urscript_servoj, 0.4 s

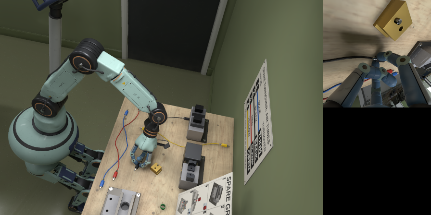R joints 10 17 104 -32 59 123, 398 -190 13, -19 -45 -87, -34 -80 49, 18, tips 0 28 102, 11 2 144, -11 2 144. Torso joints 177. Camera 453 -812 1137, 1 65 -76, 99 10 10
servoj([0.1662, 0.2989, 1.8208, -0.5531, 1.0360, 2.1463])
rq_move(224)
set_thumb([0.000, 0.028, 0.102])
set_index([0.011, 0.002, 0.144])
set_middle([-0.011, 0.002, 0.144])
set_torso([0.177])

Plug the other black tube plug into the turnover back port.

servoj([0.1592, 0.2511, 1.8358, -0.5628, 1.0368, 2.0821])
rq_move(229)
set_thumb([0.000, 0.028, 0.101])
set_index([-0.009, 0.000, 0.133])
set_middle([0.009, 0.000, 0.133])
